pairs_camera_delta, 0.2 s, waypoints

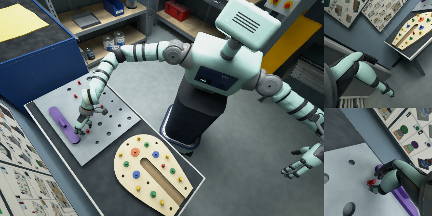R -388 112 755, -13 53 84, -59 64 -49, 28, tips 12 19 104, 18 59 105, 3 60 105. L 446 190 511, -13 53 84, 71 -55 45, 81, tips 13 10 103, 18 -89 104, 3 -90 105. Base. Camera 794, 13 -53 -84

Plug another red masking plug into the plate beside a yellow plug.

R: position x=+0 y=+5 z=+7 grip=+1 thumb thumb_x=+0 thumb_y=+0 thumb_z=+0 middle middle_x=+0 middle_y=+0 middle_z=+0 | L: position x=+0 y=+0 z=+0 | base forward=+0 left=+0 turn_left=+0.0
